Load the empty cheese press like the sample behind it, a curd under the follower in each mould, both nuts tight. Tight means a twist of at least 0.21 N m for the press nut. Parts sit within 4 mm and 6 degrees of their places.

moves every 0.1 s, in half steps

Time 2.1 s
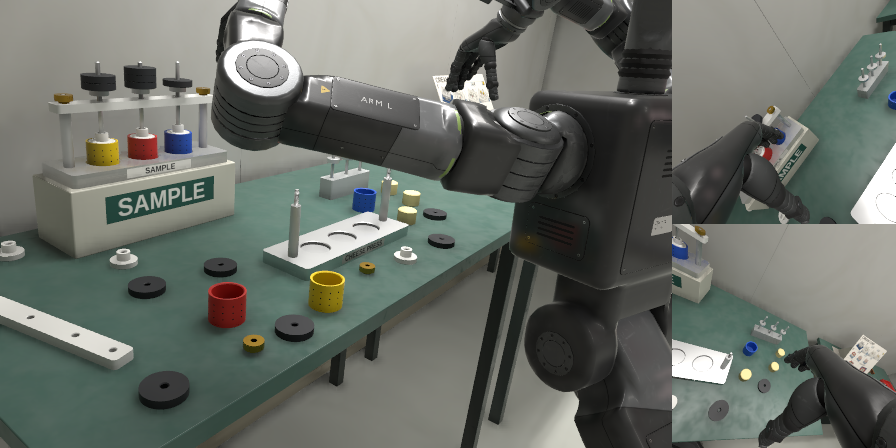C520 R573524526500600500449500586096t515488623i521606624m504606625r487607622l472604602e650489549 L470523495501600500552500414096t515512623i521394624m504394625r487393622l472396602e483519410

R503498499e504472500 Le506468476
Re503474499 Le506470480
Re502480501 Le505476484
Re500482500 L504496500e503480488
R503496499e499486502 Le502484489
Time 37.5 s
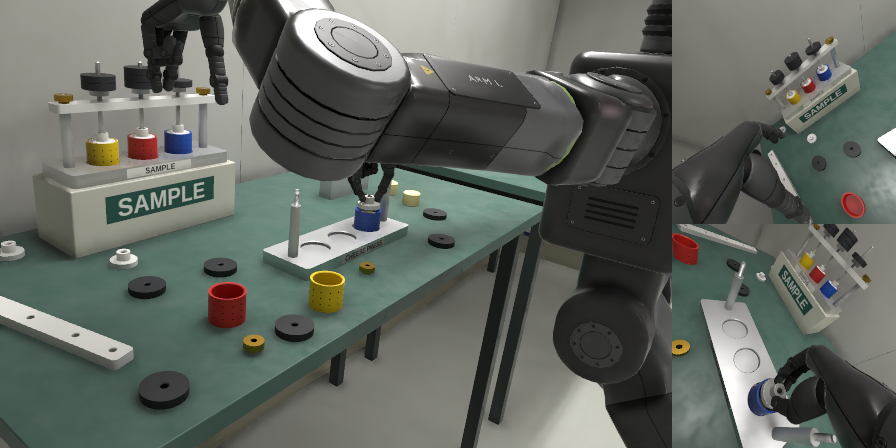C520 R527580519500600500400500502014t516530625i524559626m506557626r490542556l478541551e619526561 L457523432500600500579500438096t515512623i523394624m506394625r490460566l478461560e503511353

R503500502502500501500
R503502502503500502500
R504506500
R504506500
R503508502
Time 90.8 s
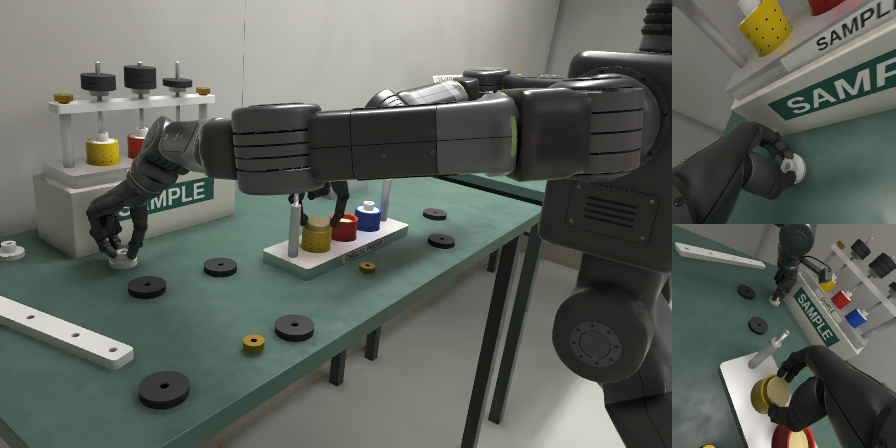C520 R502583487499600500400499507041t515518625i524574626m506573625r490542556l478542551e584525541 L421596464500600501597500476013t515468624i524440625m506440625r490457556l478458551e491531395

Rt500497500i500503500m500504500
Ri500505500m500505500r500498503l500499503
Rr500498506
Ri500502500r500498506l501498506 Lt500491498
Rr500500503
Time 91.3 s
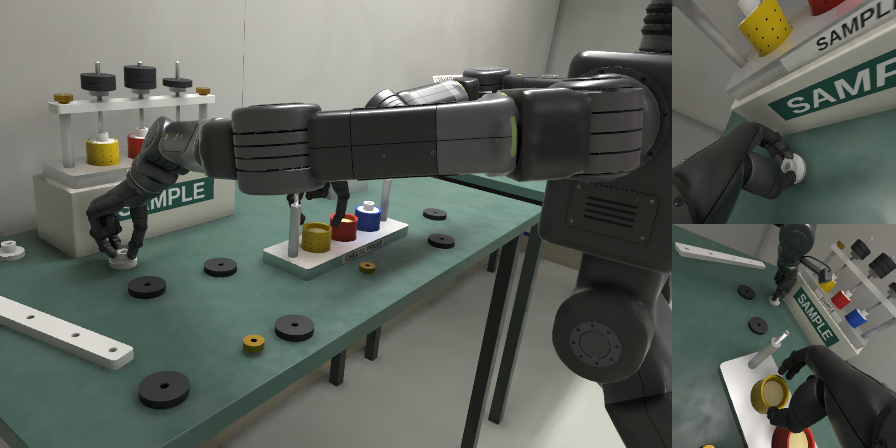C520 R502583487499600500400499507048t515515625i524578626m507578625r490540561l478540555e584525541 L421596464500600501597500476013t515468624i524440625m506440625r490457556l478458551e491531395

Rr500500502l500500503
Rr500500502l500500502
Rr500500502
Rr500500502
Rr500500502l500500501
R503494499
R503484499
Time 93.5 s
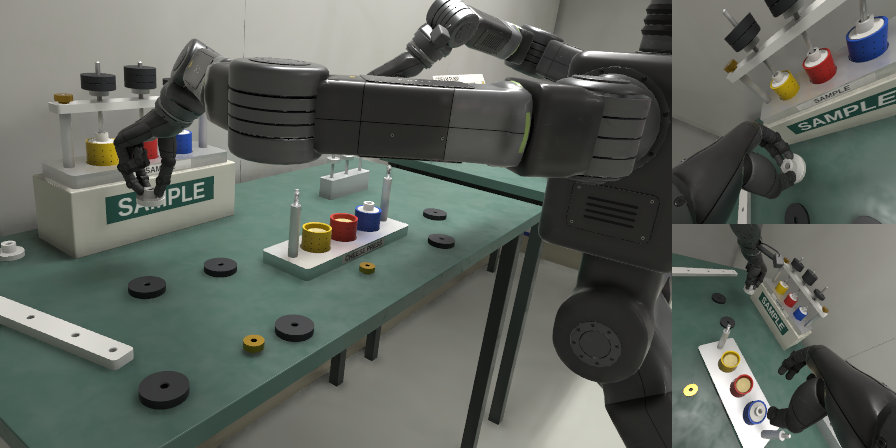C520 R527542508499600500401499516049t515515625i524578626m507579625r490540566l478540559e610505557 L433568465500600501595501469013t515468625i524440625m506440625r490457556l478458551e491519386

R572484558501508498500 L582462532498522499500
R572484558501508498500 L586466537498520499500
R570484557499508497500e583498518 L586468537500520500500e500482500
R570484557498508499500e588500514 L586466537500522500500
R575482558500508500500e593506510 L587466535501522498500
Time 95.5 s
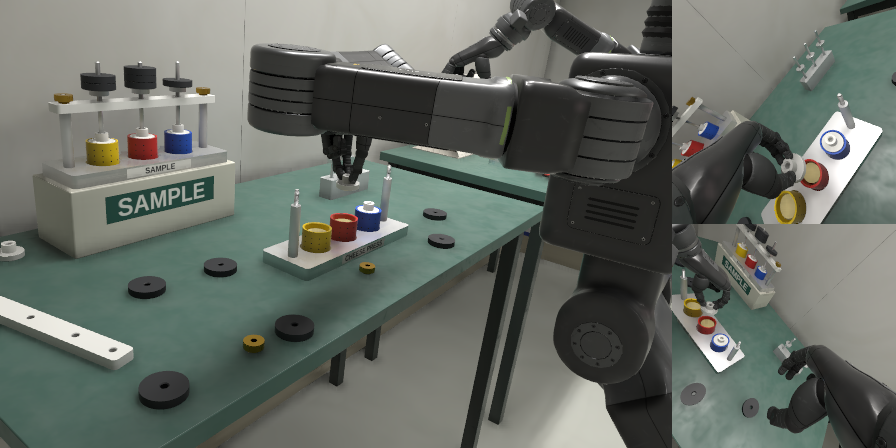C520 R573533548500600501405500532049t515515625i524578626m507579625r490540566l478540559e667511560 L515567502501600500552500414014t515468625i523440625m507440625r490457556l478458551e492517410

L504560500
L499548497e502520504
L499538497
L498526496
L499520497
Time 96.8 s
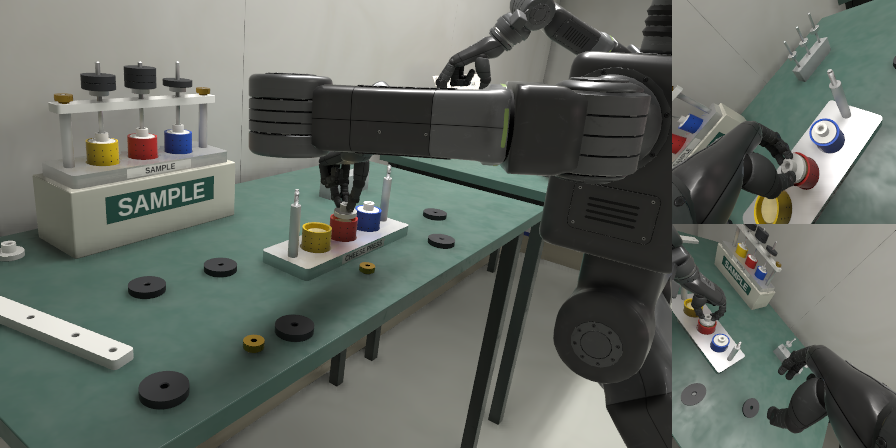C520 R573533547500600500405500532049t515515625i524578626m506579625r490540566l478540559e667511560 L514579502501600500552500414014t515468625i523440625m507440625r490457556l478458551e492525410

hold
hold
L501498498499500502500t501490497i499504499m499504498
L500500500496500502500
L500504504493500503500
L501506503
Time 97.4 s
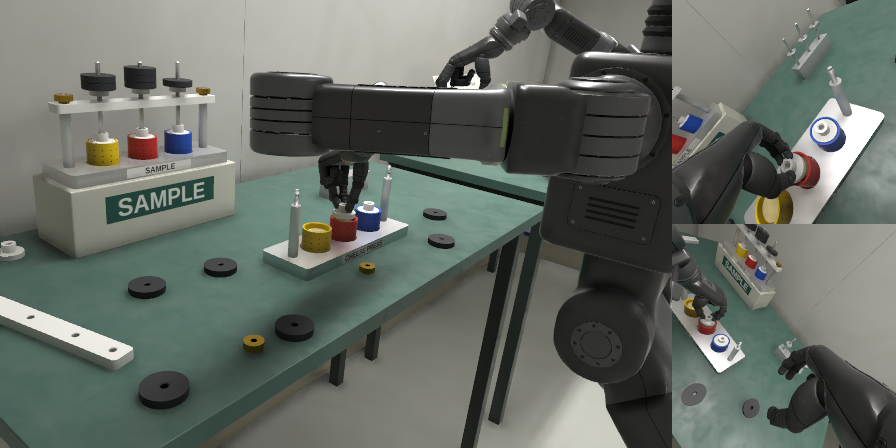C520 R573533547500600501405500532049t515515625i524578626m506579625r490540566l478540559e667511560 L514580503499600498552498414013t515467624i523439625m506439625r490457556l478458551e492524411

L500506500
L498506496
L499506497
L499506497
L501506498
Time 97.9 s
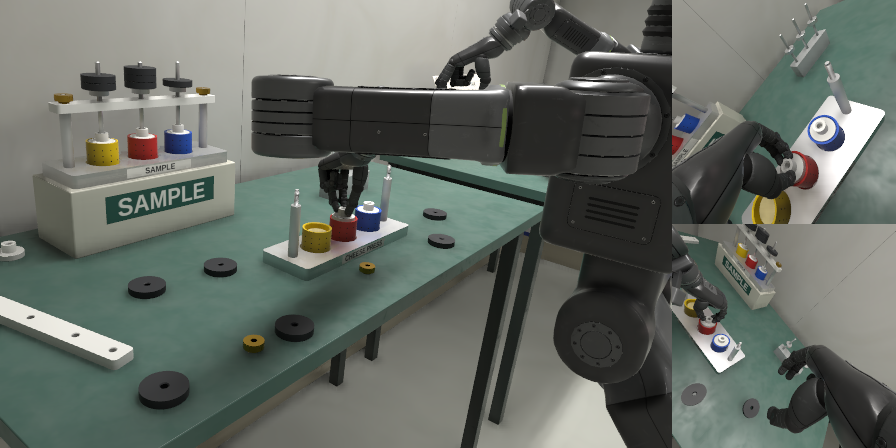C520 R573533547500600501405500532049t515515625i524578626m507579625r490540566l478540559e667511560 L514582503499600497552498414013t515467624i523439625m506439625r490457556l478458551e492525412

L502506497
L502506497
hold
hold
L499498497
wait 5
Lt500496499i500503499m500502499
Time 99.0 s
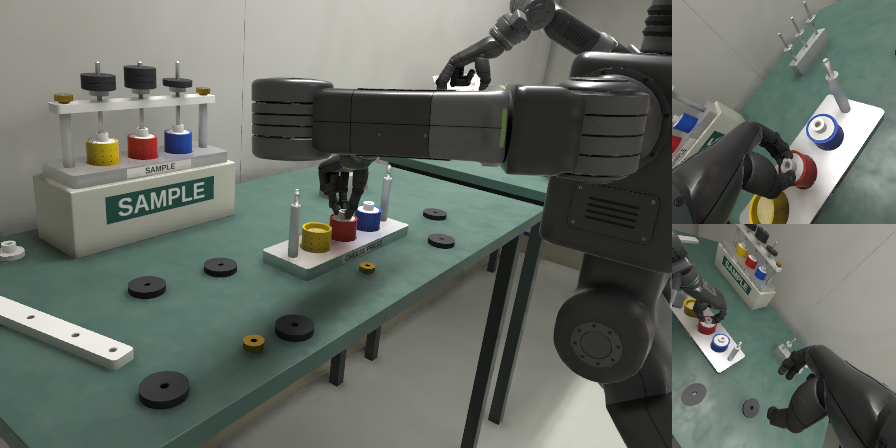C520 R573533547500600501405500532049t515515625i524578626m506579625r490540566l478540559e667511560 L514583503499600497552498414014t515468624i524439625m506439625r490457556l478458551e493526412

Lt501500500i500501500m500501500
Lt500501500i500499500m500499500
Lt500501500i500498500m500498500
Lt500502500i500497500m500497500
Lt500503500i500497500m500497500
Li499497500m500497500
Li500498500r500501502l500501501
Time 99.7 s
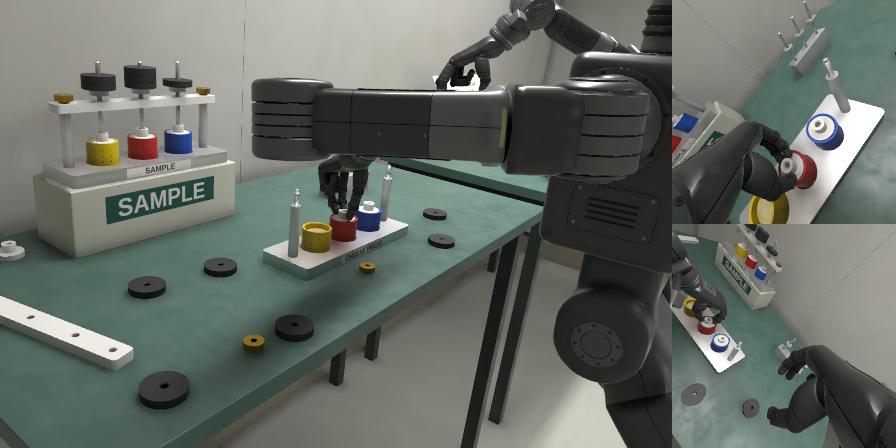C520 R573533547500600501405500532049t515515625i524578626m506579625r490540566l478540559e667511560 L514583503499600497552498414022t515472625i524435625m506435625r490457556l478458551e493526412

Lt500501500r500502506l501502505
Lr500501505l500502504
Lr500501503l501502504
Lm501499500r500500502l501502503
Lr500500502
Lr500500502l500500502
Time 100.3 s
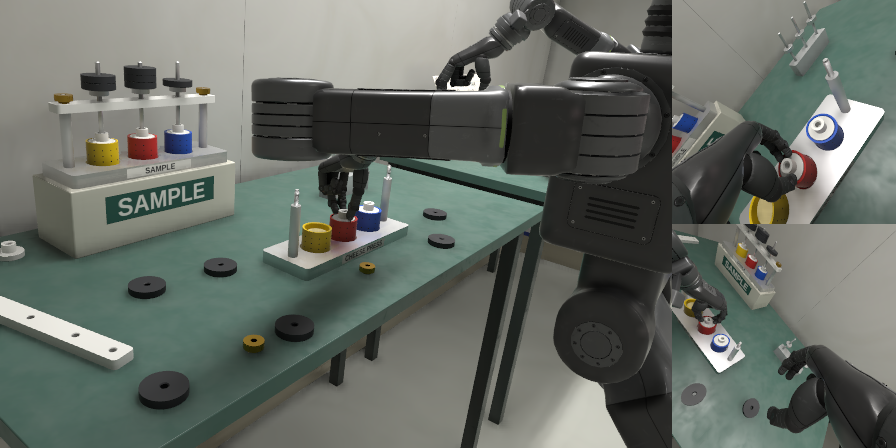C520 R573533547500600501405500532049t515515625i524578626m506579625r490540566l478540559e667511560 L514583503499600497552498414024t515472625i524434625m507434625r490459563l479462557e493526412

Lr500500502
L499494497t500506500i500495500m500495500r500500502
L499486497500498500500t500510500i500490500m500490500l500500501
L499472497500496500500r500501501
L502456497500494500500r500501501
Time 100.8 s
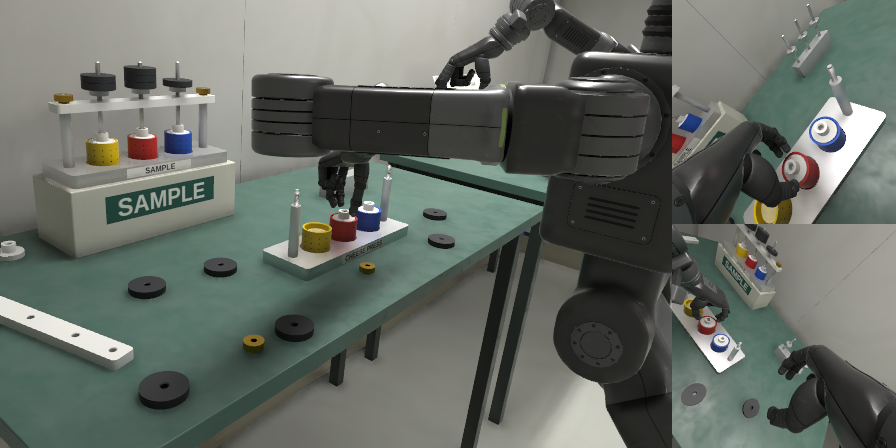C520 R573533547500600501405500532049t515515625i524578626m507579625r490540566l478540559e667511560 L514581503499600497553498415041t515481625i524425625m507425625r490459565l479462559e492525412

L502440497501492498500l500499501
L502428497503492499500
L497420491502490501500
L489412484502488501500e500450493
L480418473501486498500e498452477
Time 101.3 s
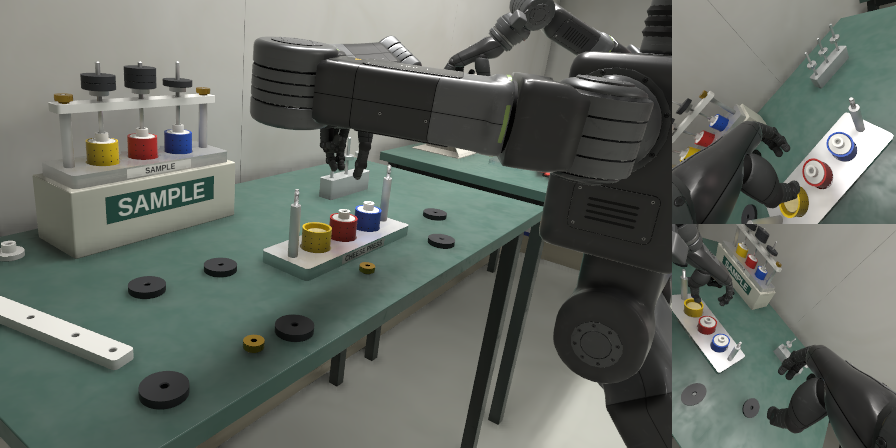C520 R573533547500600500405500532049t515515625i524578626m506579625r490540566l478540559e667511560 L513560501499600499561499421044t515482625i524424625m507424625r490460566l479461560e492516412

L468430458501486498500e496462459
L460448448503486499500
L456468443502488501500
L458476447500490500500
L464484453500492500500
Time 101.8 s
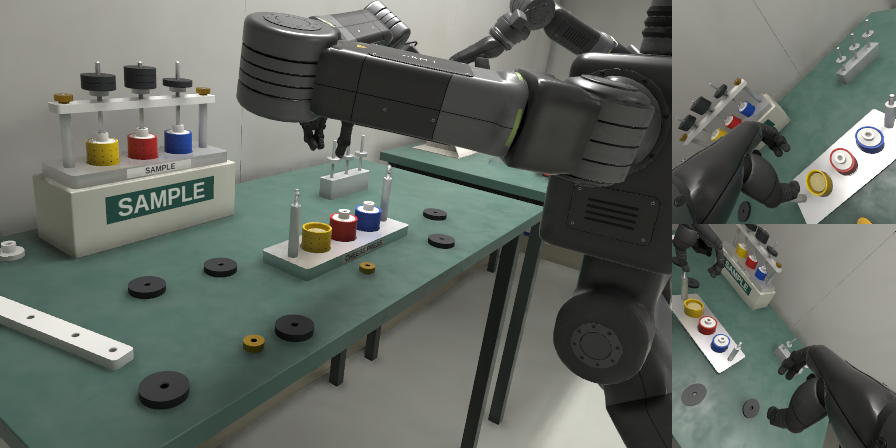C520 R573533547500600501405500532049t515515625i524578626m507579625r490540566l478540559e667511560 L503549488500600500569500428044t515482625i524424625m507424625r490460566l479461560e491510398

L470488462501494498500
L475490469500496500500
L482492476500496500500
L488494482
L493496488500498500500
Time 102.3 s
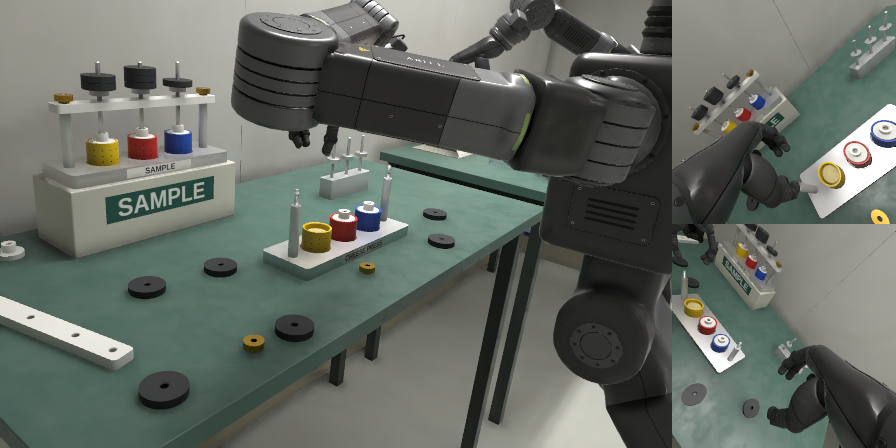C520 R573533547500600501405500532049t515515625i524578626m506579625r490540566l478540559e667511560 L498548482500600501572500431044t515482625i524424625m507424625r490460566l479461560e491511390

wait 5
L500500500
hold
hold
L501498498
hold
B500501499
B503508492
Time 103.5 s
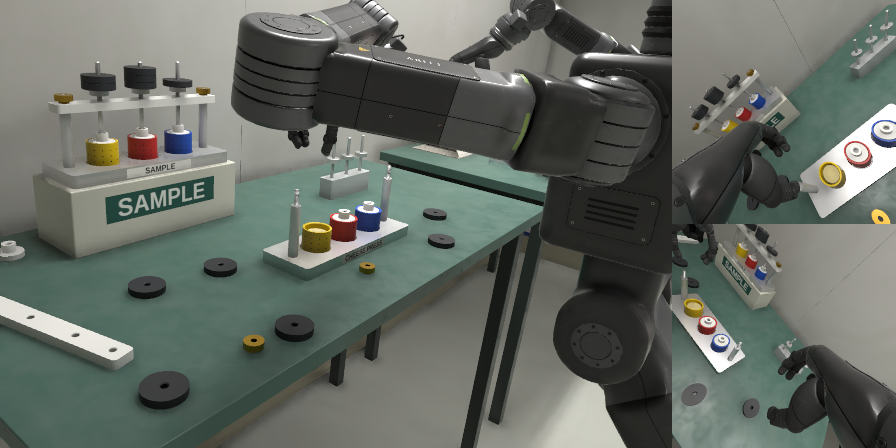C520 R573533547500600501405500532049t515515625i524578626m507579625r490540566l478540559e667511560 L497548482500600500572500431044t515482625i524424625m507424625r490460566l479461560e491511390

B509520479
B516534464
B521544453
B525551446
B525552445
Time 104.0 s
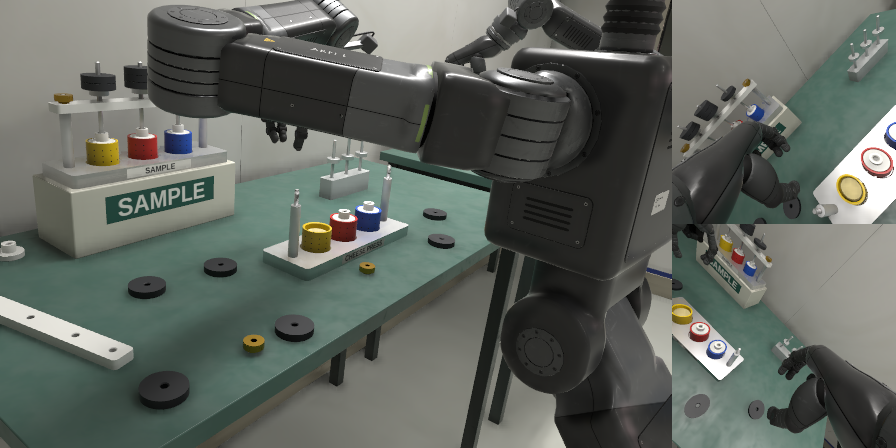C520 R569532541500600501411500546049t515515625i524578626m507579625r490540566l478540559e664511543 L484548488500600501561500420044t515482625i524424625m507424625r490460566l479461560e468511397

B523549448
B519540457
B514529468
B507515484
hold
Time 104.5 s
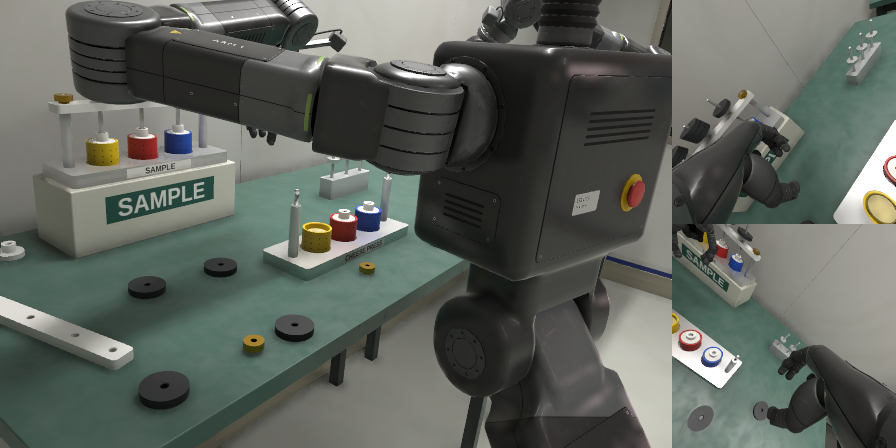C520 R565533539501600501418500557049t515515625i524578626m506579625r490540566l478540559e661511526 L475548496501600500551500414044t515482625i524424625m507424625r490460566l479461560e445510409

hold
hold
hold
hold
hold
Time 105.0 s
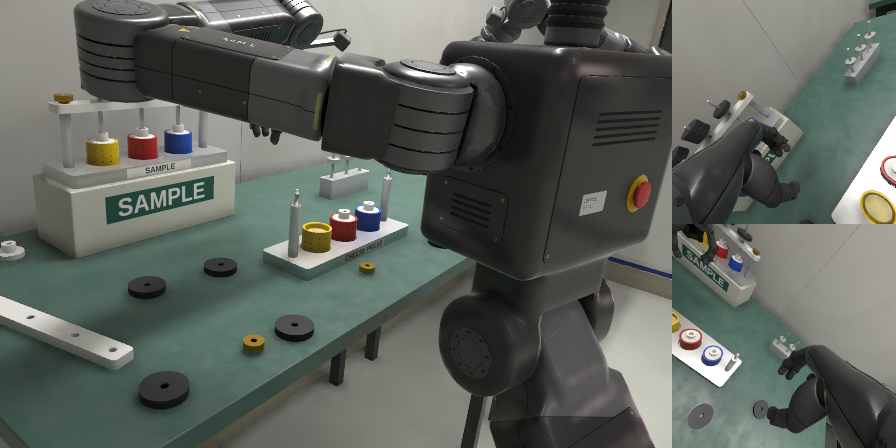C520 R567533539500600501417500556049t515515625i524578626m506579625r490540566l478540559e661511526 L476548496500600500551500414044t515482625i524424625m507424625r490460566l479461560e445511409

hold
hold
L494498494
L484500487
L470504476500498500500
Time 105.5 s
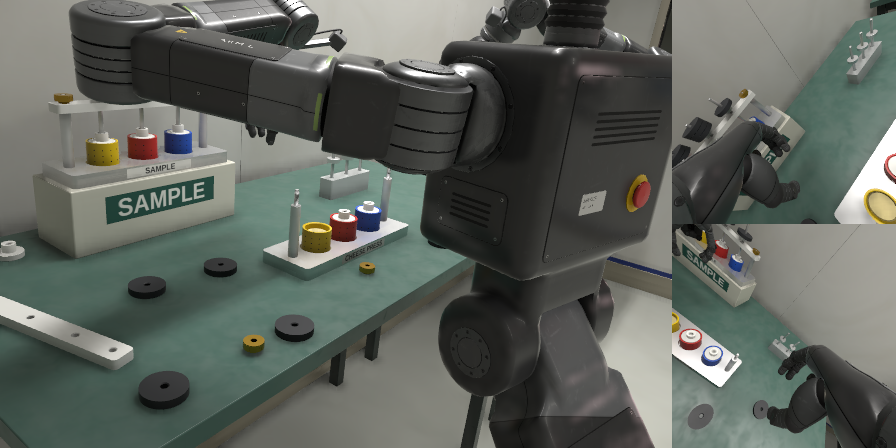C520 R567533539500600501417500556049t515515625i524578626m506579625r490540566l478540559e661511526 L474548494500600500551500414044t515482625i524424625m507424625r490460566l479461560e445511407

L459506468
L444506457500496500500
L433508449
L427508443500496500500
L423508443500496500500
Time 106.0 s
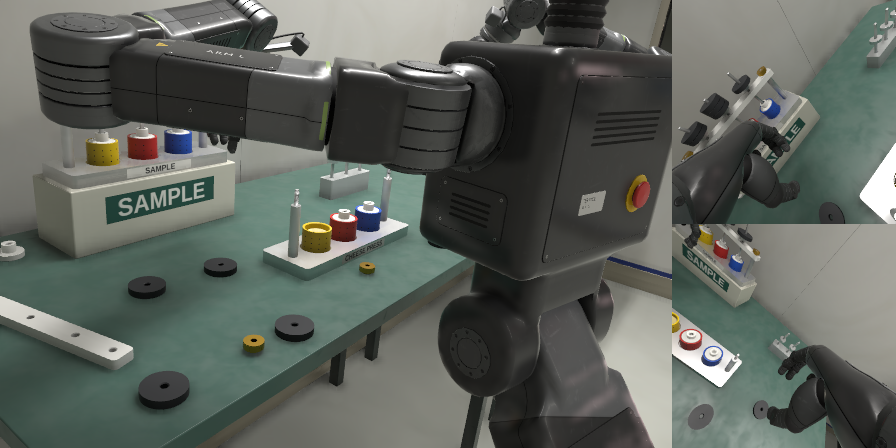C520 R567533539500600501417500556049t515515625i524578626m506579625r490540566l478540559e661511526 L458550482500600500554500416044t515482625i524424625m507424625r490460566l479461560e443515391

L422510445500496500500e506506421
L422512447500496500500
L422510447500496500500
L422510445500496500500
L422508445500494500500
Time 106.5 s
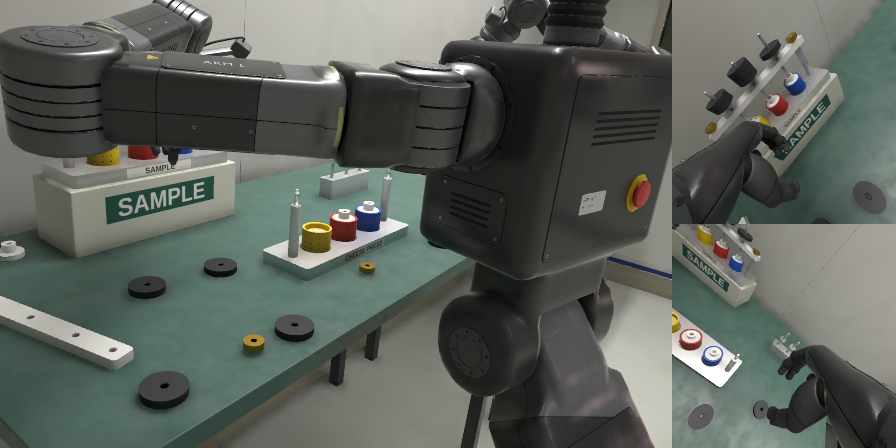C520 R566533539500600501417500556049t515515625i524578626m506579625r490540566l478540559e661511526 L437554468501600500557500418044t515482625i524424625m507424625r490460566l479461560e446517371

L423508446
L423512446500496500500
L426514445500496500500
L425512447502494501500
L424510448
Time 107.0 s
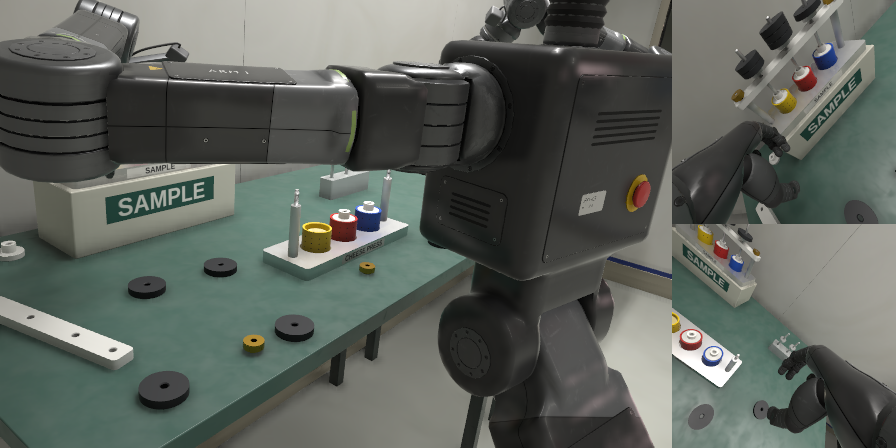C520 R566533538500600501417500556049t515515625i524578626m506579625r490540566l478540559e661511526 L416557454501600501560500420044t515482625i524424625m507424625r490460566l479461560e450519359

L420512451499496502500
L419516455499496502500
L415522469500496500500
L415526488500496500500
L419532512e480502546
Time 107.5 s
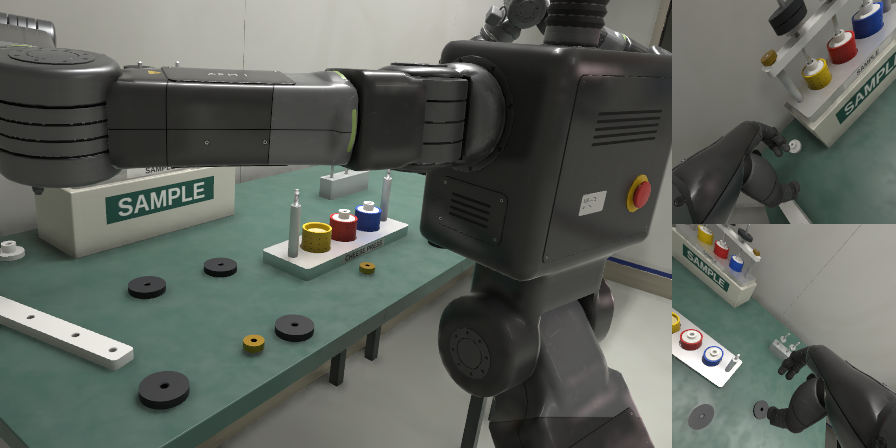C520 R566532538500600501417500556049t515515625i524578626m506579625r490540566l478540559e661511526 L394563446501600501563500422044t515482625i524424625m507424625r490460566l479461560e450520359

L423536531e476502563
L429538547e474506576
L435542556
L441546557
L451554554
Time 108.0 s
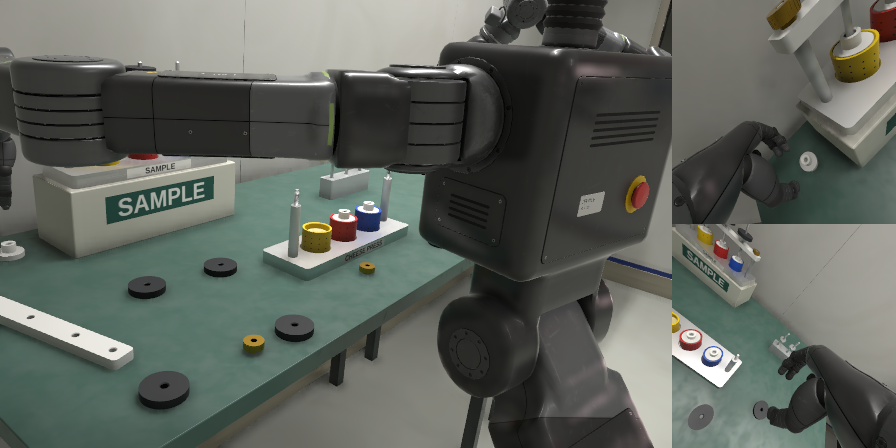C520 R566533539500600501417500556049t515515625i524578626m506579625r490540566l478540559e661511526 L378573457501600500563499422044t515482625i524424625m507424625r490460566l479461560e444522379

L470562543
L492566528
L505560515
L506552506
L503542502
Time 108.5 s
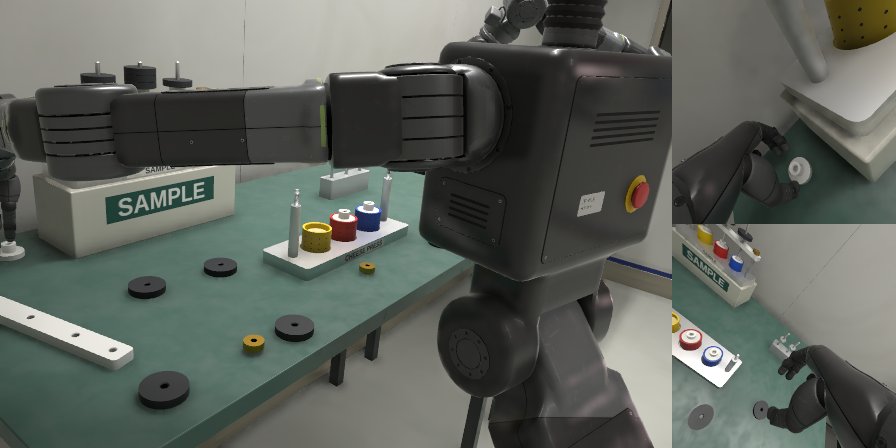C520 R566533539500600501417500556049t515515625i524578626m507579625r490540566l478540559e661511526 L374591463501600500563500422044t515482625i524424625m507424625r490460566l479461560e444529390

L502534501
L502522501
L502514501
L502506501
L503500499
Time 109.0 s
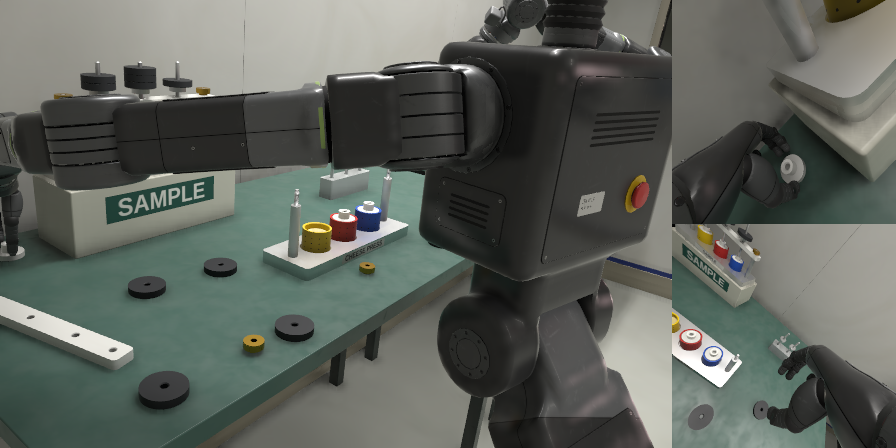C520 R566533539500600501417500556049t515515625i524578626m506579625r490540566l478540559e661511526 L374596464501600500563500422044t515482625i524424625m507424625r490460566l479461560e444532392

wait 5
L503496499
hold
hold
hold
Lt500494500i500505500m500505500
hold
Lt500494500i500505500
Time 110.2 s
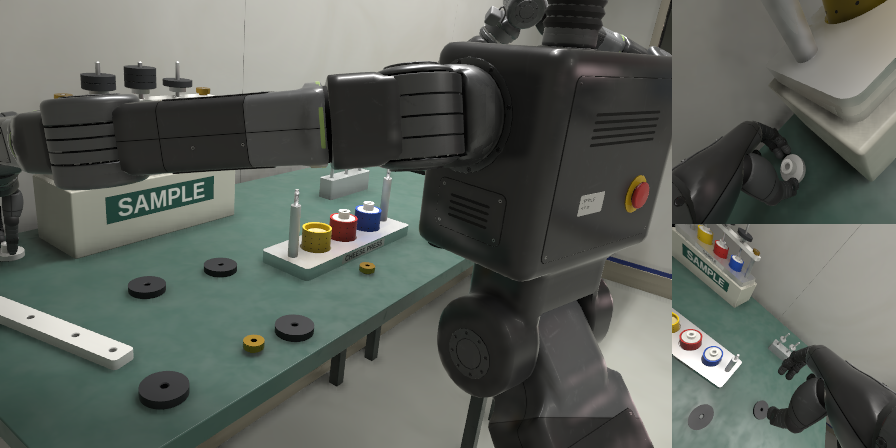C520 R566533539500600501417500556049t515515625i524578626m506579625r490540566l478540559e661511526 L374596464501600500563500422036t515478625i524428625m507427625r490460566l479461560e444532392

Lt500495500i500505500m500505500
Lt500496500i500505500
Lt500496500i500505500m500505500
Lt500495500i500505500m500505500
Lt500495500i500505500m500505500
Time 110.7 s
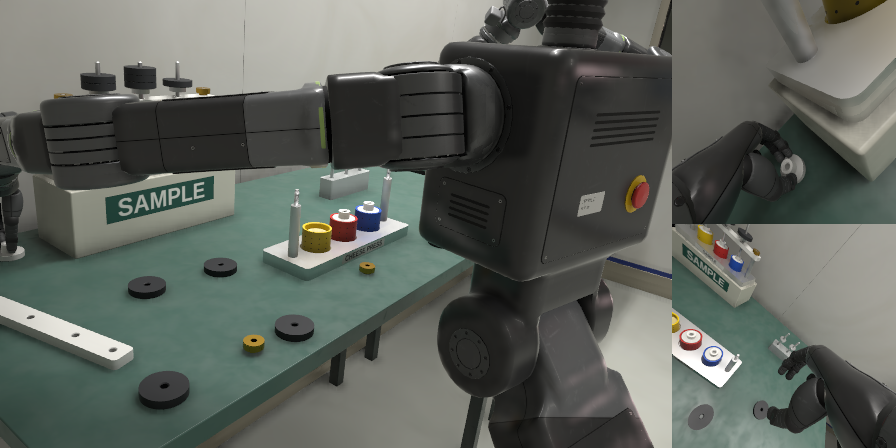C520 R566533539500600501417500556049t515515625i524578626m507579625r490540566l478540559e661511526 L374596464501600500563500422021t515471625i524436625m507435625r490460566l479461560e444532392

Lt500495500i500505500m500505500
Lt500495500i500505500m500505500
Lt500500499m499500500
Lt500495498i499502499m499501499l500500499
Lt501490497i499503498m500503498r500499498l500500498
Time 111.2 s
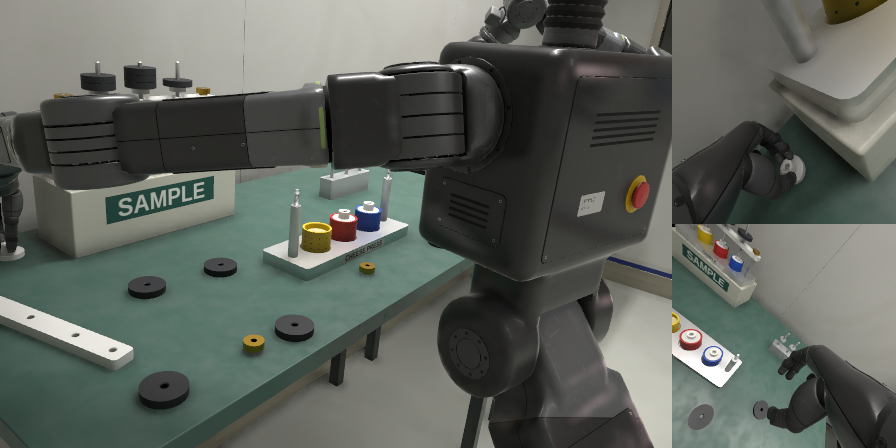C520 R566533539500600501417500556049t515515625i524578626m506579625r490540566l478540559e661511526 L374596464501600500563500422016t515469624i524439626m506437625r490460566l479461559e444532392

Lt501488497m500504498r500500497l501500497
Lt501492498
Lr500500497l501499497
Li499504499r500500497
Lt500493498l500500498
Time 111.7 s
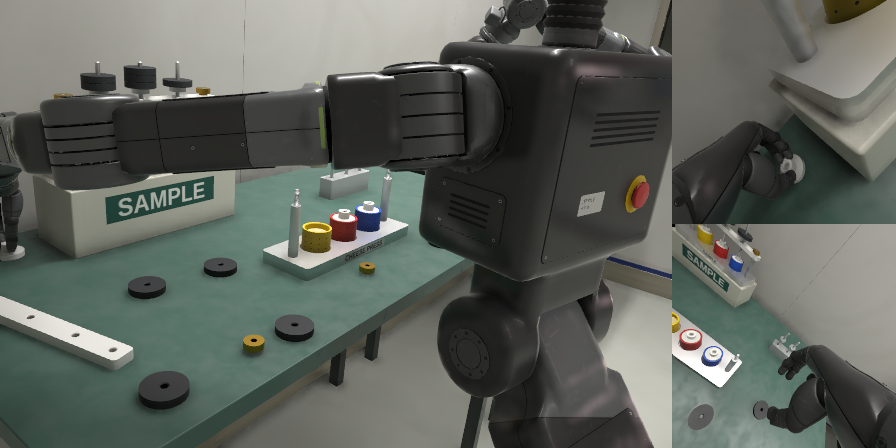C520 R566533539500600501417500556049t515515625i524578626m507579625r490540566l478540559e661511526 L374596464501600500563500422015t515467624i524439625m506437625r490460561l479460555e444532392

Lr500500497l500500498
Lt500492498l500500498
Lr500499497l500499498
Ll500499498
Li499505499m500505499
Lt500491498r499499499l500499499
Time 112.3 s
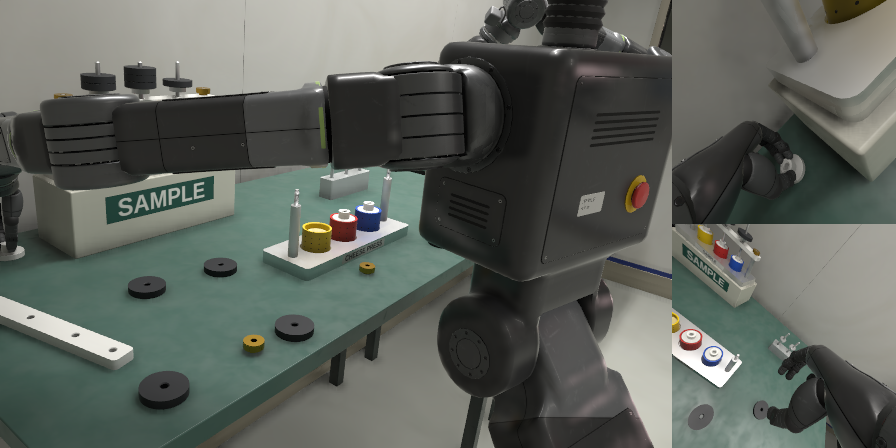C520 R566533539500600501417500556049t515515625i524578626m506579625r490540566l478540559e661511526 L374596464501600500563500422014t515468624i524439625m506437625r491459557l479459552e444532392

Ll500499499
Re504492498 L503494499t500490497r499499499e502492504
L501486498m500505498r500499499
L500470496
L501456491r500499499
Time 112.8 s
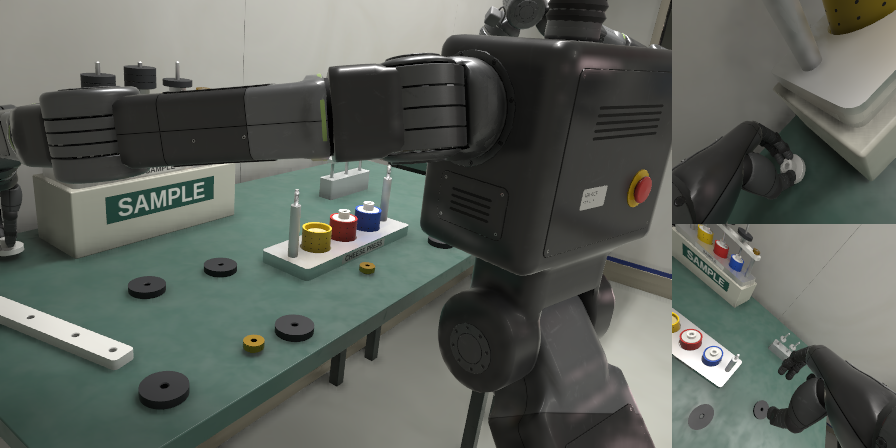C520 R566533539500600500417500556049t515515625i524578626m506579625r490540566l478540559e661510526 L374593463501600500563500422014t515467624i524439625m506438625r490458556l478458551e444530391

L503434488i499505498
L514422483
L530420472
L548424459
L561436449
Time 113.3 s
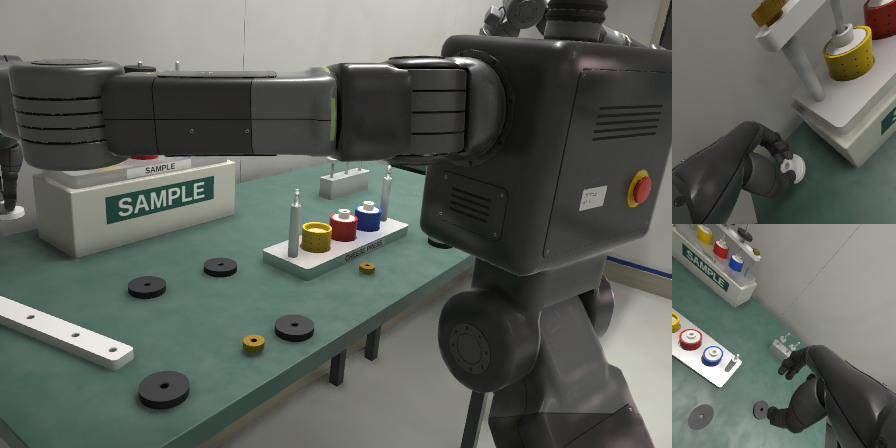C520 R566533539500600501417500556049t515515625i524578626m506579625r490540566l478540559e661510526 L381573456500600500563500422014t515467624i523439625m506438625r490457556l478458551e445523378

L569448445
L577454443
L580458447
L588460457
L595462471499502497500
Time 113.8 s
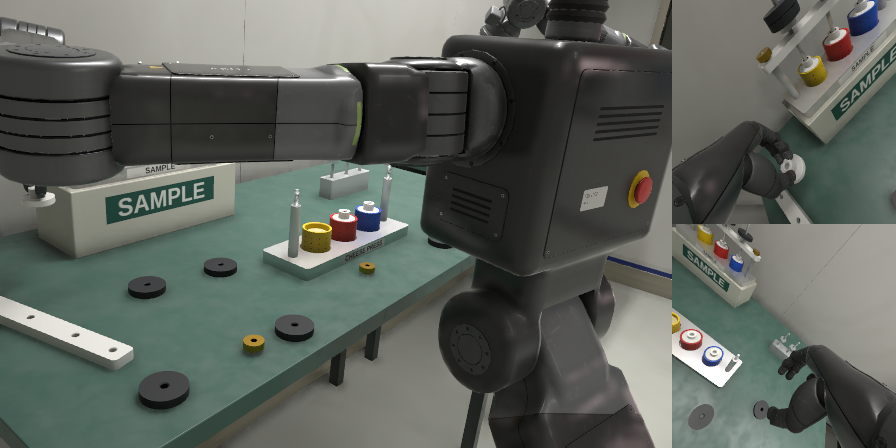C520 R566532538500600501417500556049t515515625i524578626m506579625r490540566l478540559e661510526 L402562443500600501563501422014t515467624i523439625m506438625r490457556l478458551e452519356

L600468493499506497500
L600476515498510499500t499490497
L598482532498512499500
L595486545499512497500
L593488548501512498500
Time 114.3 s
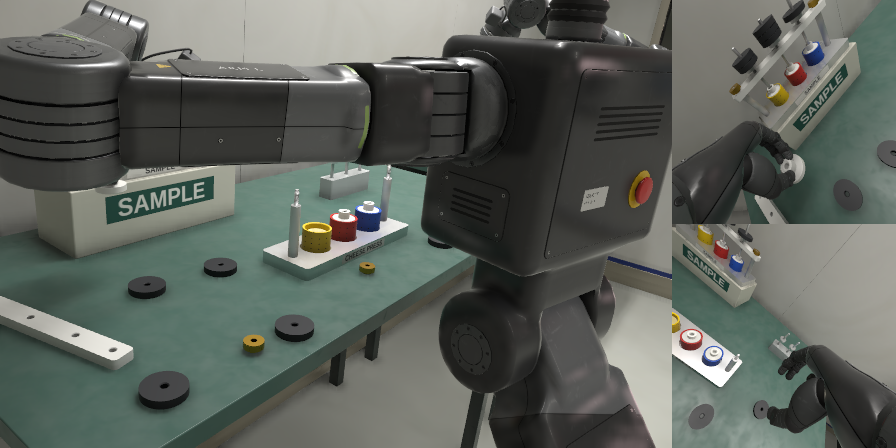C520 R567532538500600501417500556049t515515625i524578626m507579625r490540566l478540559e661510526 L427557449500600500556500417014t514467624i523439625m506438625r490457556l478458551e454517351

L592490545500512500500
L593490544498512499500
L592488545499512497500e477496542
L590486549501510498500e477492550
L593488548500510500500e476492559
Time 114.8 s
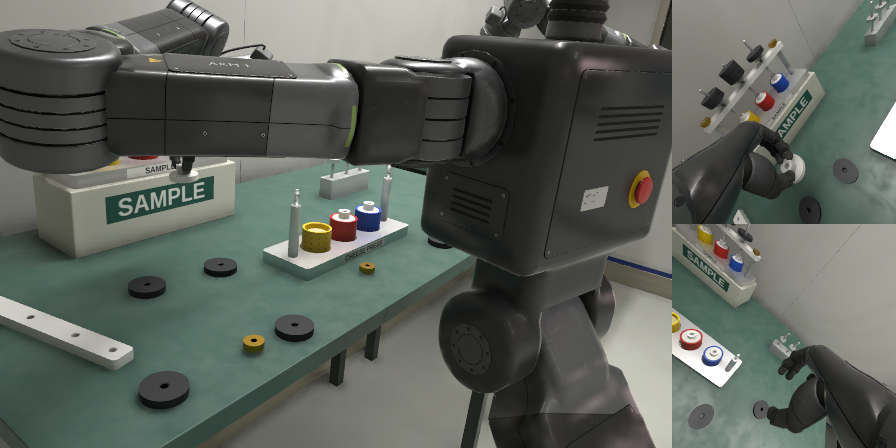C520 R566532538500600501417500556049t515515625i524578626m506579625r490540566l478540559e661510526 L451554461500600500548500412014t514467624i523440625m506438625r490457556l478458551e450517360

L594490546500512500500e477494566
L593488548500512500500e477492576
L591486547501512498500m500506497e480490582
Re500498500 L593482548501512498500
L595486545498512499500e488488599
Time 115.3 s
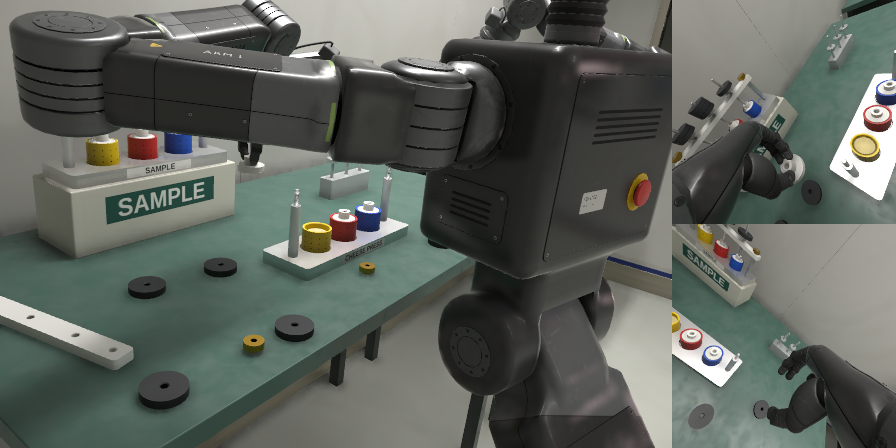C520 R566532539500600501417500556049t515515625i524578626m506579625r490540566l478540559e661511526 L476551473500600500538500407014t514467624i523440625m506438625r490457556l478458551e444514380

L596486547500510500500e494490608
L592500545498510499500e500496607
L594498546503512499500e510488606
L585524538500512500500
L565550528500508500500
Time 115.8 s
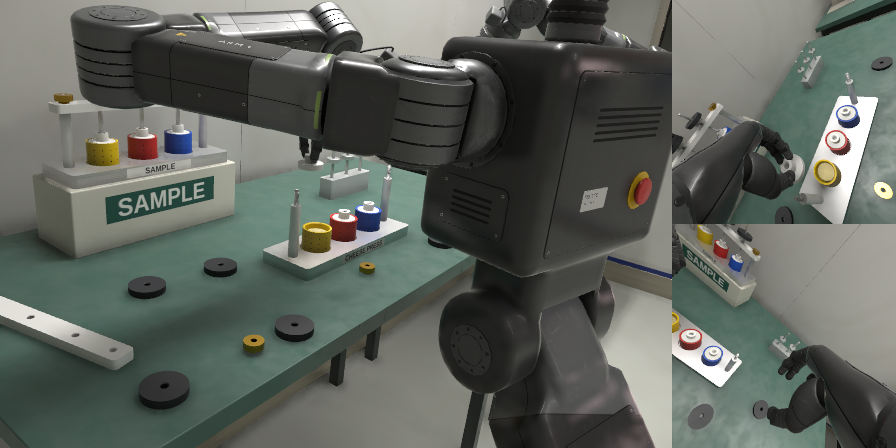C520 R567533539500600501417500556049t515515625i524578626m506579625r490540566l478540559e661511526 L499554485500600500528500404014t514467624i523440625m506438625r490457556l478458551e445512408

L540574516
L517580506501502498500
L503572499
L498562496
L499550497
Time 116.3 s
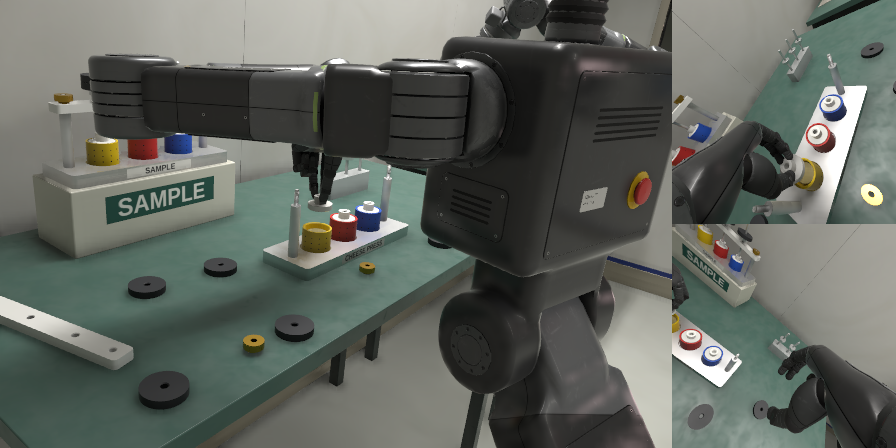C520 R567533539500600501417500556049t515515625i524578626m506579625r490540566l478540559e661511526 L503571486501600500527500404014t514467624i523440625m506438625r490457556l478458551e446524414

L498540499e501518498
L499530502
L497520501
L499512497
L499504497
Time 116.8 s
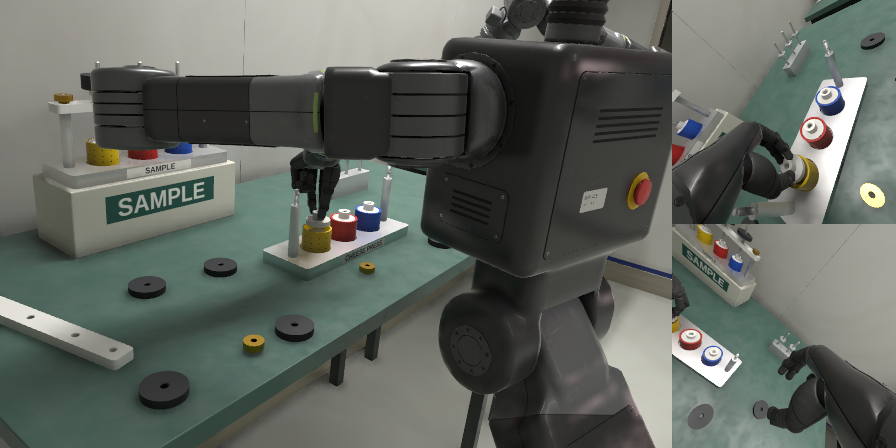C520 R567533539500600501417500556049t515515625i524578626m507579625r490540566l478540559e661511526 L503579487501600500527500404014t514467624i523440625m506438625r490457556l478458551e447527414

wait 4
L498500499
L497500498
hold
hold
hold
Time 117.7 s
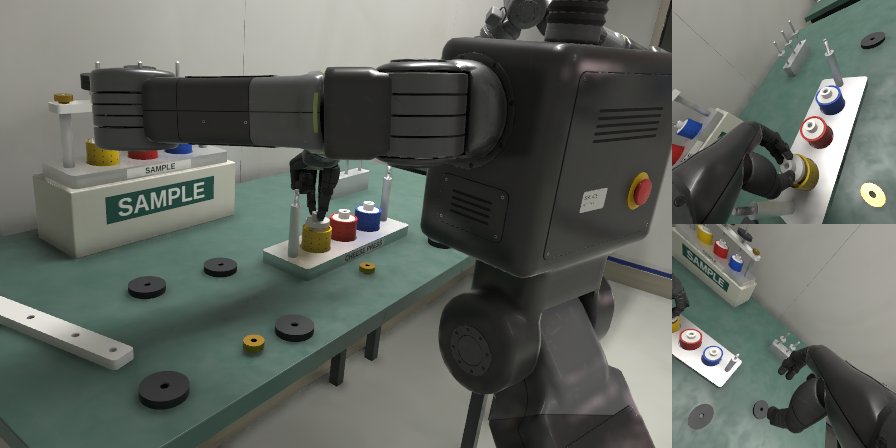C520 R567533539500600501417500556049t515515625i524578626m506579625r490540566l478540559e661511526 L502579487501600500527500404014t514467624i523440625m506438625r490457556l478458551e446528413

L501500498502500501500
L502502497502500504500t501490498
L500504496502500504500
L499506497
L499506497
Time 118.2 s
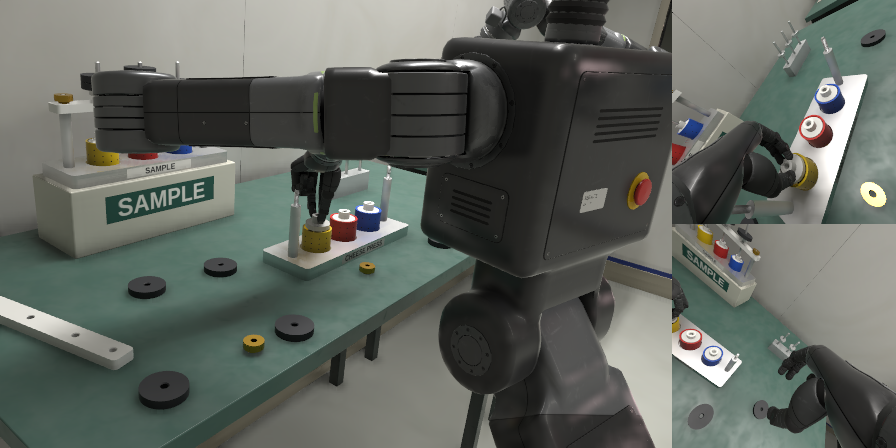C520 R567533539500600501417500556049t515515625i524578626m506579625r490540566l478540559e661511526 L502580486499600501527502404014t514467625i523440625m506438625r490457556l478458551e447528414

L498506499
L498506499
L498506499
L501504498
L501506498
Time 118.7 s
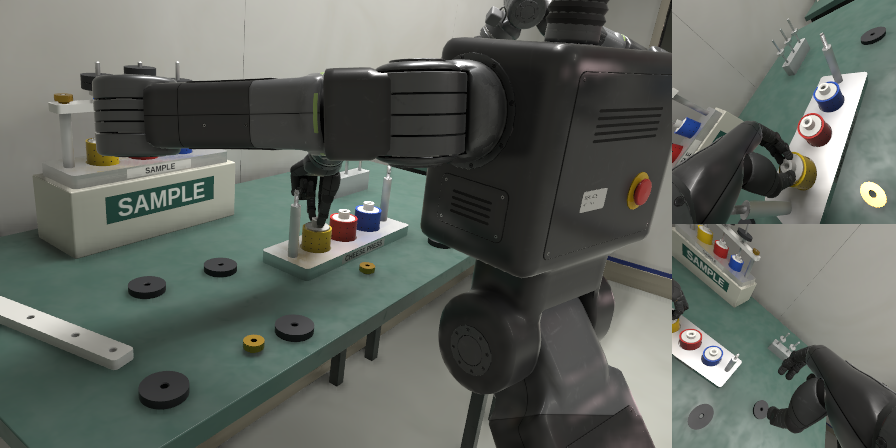C520 R567533539500600501417500556049t515515625i524578626m506579625r490540566l478540559e661511526 L502582486499600501527502404014t514467625i523440625m506438625r490457556l478458551e447530414

hold
L499502497
hold
hold
hold
hold
